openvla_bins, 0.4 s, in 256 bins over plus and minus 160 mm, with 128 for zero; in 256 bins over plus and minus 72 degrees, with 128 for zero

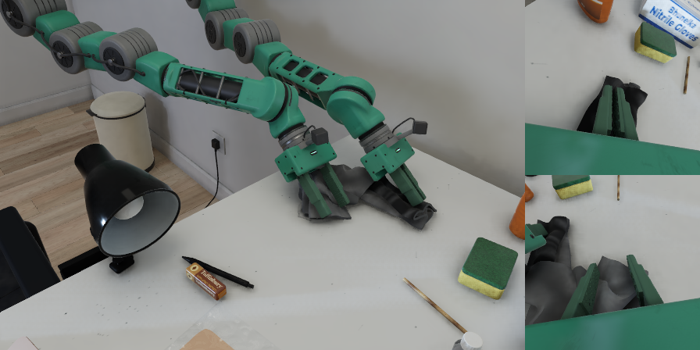R 139 65 820, 48 87 -13, -72 31 -62, 46. L 306 58 835, 55 83 -7, -62 34 -71, 5. Base. Camera 1290, 0 -81 -58

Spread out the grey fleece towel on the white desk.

128 129 128 128 128 128 88 128 128 128 128 128 128 17 128 128 128
